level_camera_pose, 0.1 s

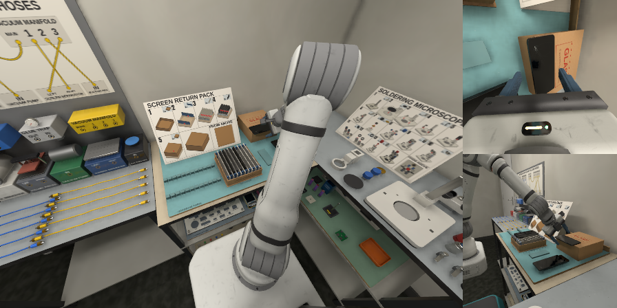R 185 504 676, -24 78 58, -30 -63 72, 77. Base. Head -23 46. Camera 612, 0 72 69, 100 0 0
R546626419476578558470437572077 B500500500 E500500

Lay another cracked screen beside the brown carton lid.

R547626418471567568474426562077
